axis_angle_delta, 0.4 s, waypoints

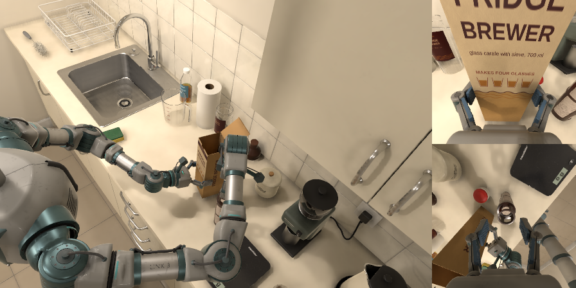R 546 -205 251, 1 1 -100, -88 -47 -1, 62. L 590 -46 117, 94 -28 -21, -29 -96 0, 88. Base. Camera 72 -590 1173, 46 46 -76, 77 -64 8

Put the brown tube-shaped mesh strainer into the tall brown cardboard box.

right position: -0.4 0.0 -4.0; rotation: 0.43 0.90 0.02 0.8
left position: 0.0 0.0 -0.1; rotation: 0.16 0.94 -0.30 0.2; gripper: 8.4
base: 0.0 0.0 0.0
